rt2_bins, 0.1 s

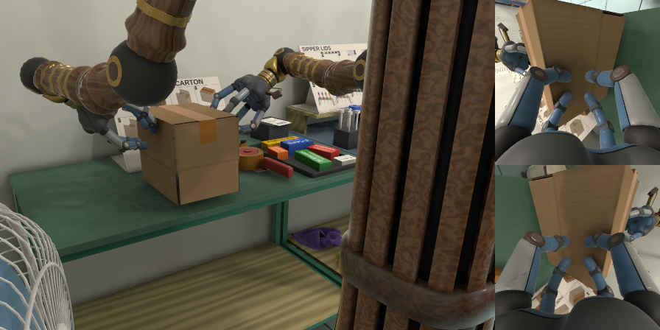R 634 -108 988, 6 80 -59, 77 34 54, 48, tips 0 -35 179, 32 -1 178, 0 32 178, -34 0 179. L 658 135 990, -10 -80 -59, -69 48 -54, 48, tips 0 35 179, 32 2 178, -2 -32 178, -35 0 178. Base. Camera -370 621 1296, 73 -60 -33, -63 -78 1

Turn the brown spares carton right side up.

0 127 129 137 139 142 126 179 128 128 128 129 128 128 128 128 128 128 128 128 127 127 137 120 144 130 184 128 128 128 128 128 128 129 127 128 128 128 128 128 128 128
